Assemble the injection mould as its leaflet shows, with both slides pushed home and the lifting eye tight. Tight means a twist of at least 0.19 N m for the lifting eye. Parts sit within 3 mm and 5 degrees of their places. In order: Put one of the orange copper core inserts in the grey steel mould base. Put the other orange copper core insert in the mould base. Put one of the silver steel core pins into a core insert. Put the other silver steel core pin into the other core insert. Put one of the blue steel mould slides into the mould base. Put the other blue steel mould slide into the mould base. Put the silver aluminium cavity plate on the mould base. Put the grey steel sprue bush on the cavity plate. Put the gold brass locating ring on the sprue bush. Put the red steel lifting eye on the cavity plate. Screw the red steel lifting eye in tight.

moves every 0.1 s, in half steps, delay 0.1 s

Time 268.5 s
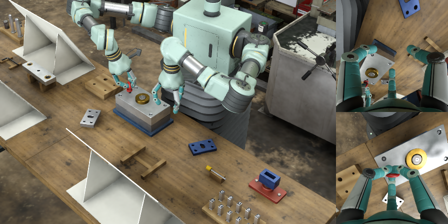C538 R467773643536593509488514402000t500493645i504504645m493504644e413712700 L507764601500600500535500406076t500546647i540477647m460477647e562724562

hold
hold
hold
R502500503
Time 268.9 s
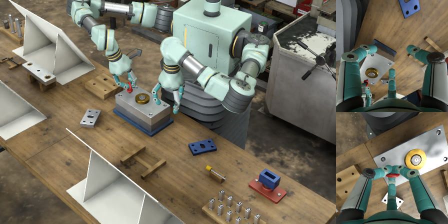C538 R467773643536593509488514402000t500493645i504504645m493504644e413712699 L507764601500600500535500406076t500546647i540477647m460477647e562724562

hold
R502502503
R503502500
R503502500
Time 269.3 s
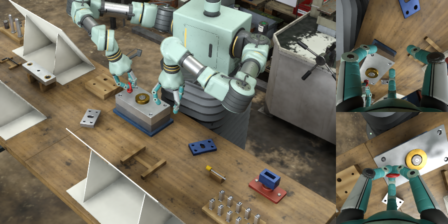C538 R467774643536593509488514402000t500493645i504504645m493504644e413713699 L507764601500600500535500406076t500546647i540477647m460477647e562724562

R503502500
R503500500
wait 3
R503500500500502500500
R503500500500508500500
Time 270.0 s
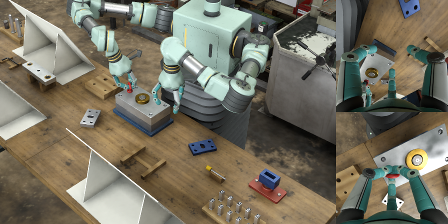C538 R467774643536593509488514402000t500493645i504504645m493503644e413713699 L507764601500600500535500406076t500546647i540477647m460477647e562724562

R503500500500518500500
R503500500498528501500
R503500500498536501500
R503500500499542498500i489492492
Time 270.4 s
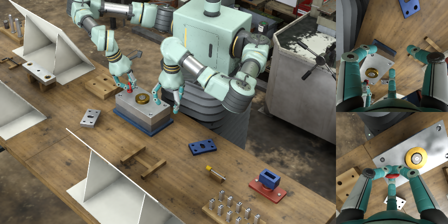C538 R467775643537593505477514404000t500493645i504504645m494503643e412714702 L507764601499600500535500406076t500546647i540477647m460477647e562724562

R503500500499544498500
R503500500499544498500
R503500500499544498500
R502500499499544498500
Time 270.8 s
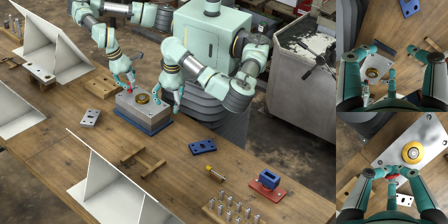C538 R468775643537593495454514412000t500493645i505503645m494503643e412716707 L507764601499600500535500406076t500546647i540477647m460477647e562724562

R502500499500544500500
R502498499500544500500
R502498499500544500500
R502498499499544498500
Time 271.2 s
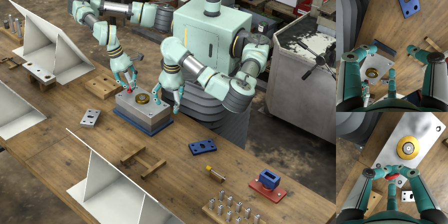C538 R468775642535593486434514426000t500493645i505503645m494503643e411718711 L507764601499600500535500406076t500546647i540477647m460477647e562724562

R500498497499544498500
R499498498499544498500
R499498498499544498500
R500498500498544501500
